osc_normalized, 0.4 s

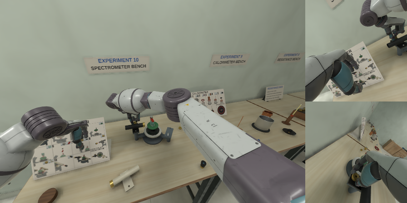R 804 38 1008, -2 -1 -100, 10 -99 0, 0, tips 7 46 153, 38 76 156, 9 55 87. L 563 297 1117, 0 -1 -100, -96 -26 0, 52, tips 21 -22 153, 33 -94 154, 9 -95 154. Base. Head -9 29. Camera 143 -14 1557, 87 -13 -48, -15 -99 0

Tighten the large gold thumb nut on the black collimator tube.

[0.000, 0.000, 0.000, 0.000, 0.000, 0.000, 1.00, 0.048, -0.018, -0.008, -0.042, 0.018, 0.000, 0.000, 0.000, 0.000, 0.000, 0.000, 0.000, 0.000, 0.000, 0.000, 0.12, 0.000, 0.000, 0.000, 0.000, 0.000, 0.000, 0.000, 0.000, 0.000, 0.000, 0.000, 0.000, 0.000, 0.000]
